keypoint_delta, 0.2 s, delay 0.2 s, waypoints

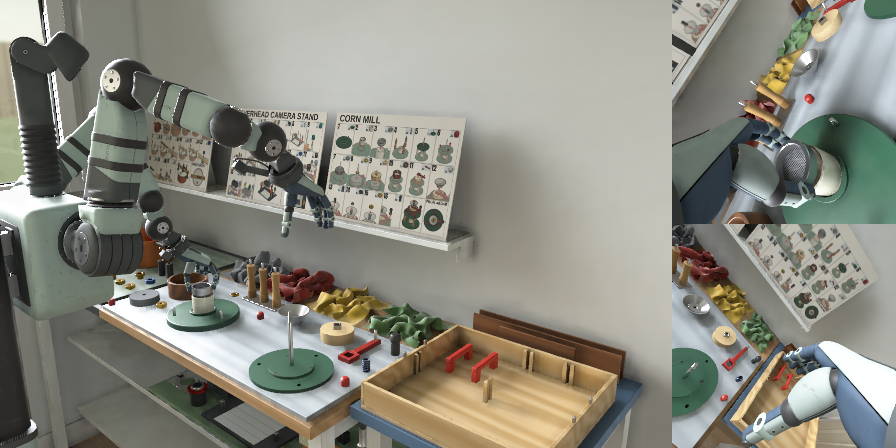R -66 285 1080, 0 100 0, 68 0 73, 81, tips 13 -10 103, 18 89 104, 3 89 105, -11 90 102. L -376 555 1480, 0 100 0, -92 0 -38, 51, tips 13 -7 105, 21 -70 105, 5 -71 105, -8 -35 47. Base. Camera 657, 0 25 97, 100 1 0

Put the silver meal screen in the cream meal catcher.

R500500500500500499500500499 L502501499512499506486499495t501482498i499509499m500510498r500501501 B500500500
